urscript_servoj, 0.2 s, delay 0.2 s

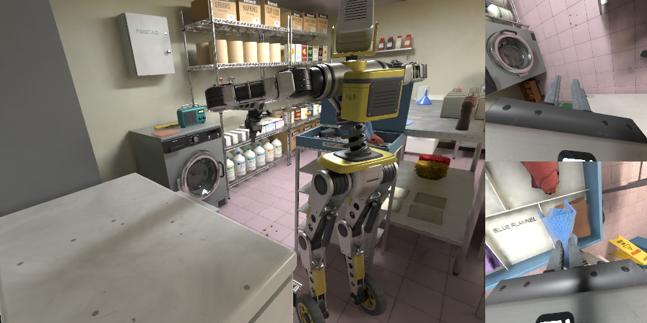R joints 88 73 -99 126 92 -100 116, 276 -320 972, -31 -16 -93, -83 -43 35, 11. L joints 72 72 -90 127 53 -67 -29, 418 271 939, 42 -1 -91, -91 3 -42, 22. Torso joints 464. Base. Camera -746 714 1266, 89 -29 -34, -33 -94 -6
servoj([1.5432, 1.2789, -1.7318, 2.1961, 1.6090, -1.7519, 2.0197]) # right
rq_move(230) # right
servoj([1.2576, 1.2484, -1.5677, 2.2119, 0.9266, -1.1629, -0.5067]) # left
rq_move(205) # left
set_torso([0.464])
set_base([0.000, 0.000, 0.0000])

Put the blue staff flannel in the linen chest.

servoj([1.4846, 1.1713, -1.7587, 2.0956, 1.5788, -1.7220, 2.0299]) # right
rq_move(237) # right
set_base([0.000, 0.000, 0.0004])
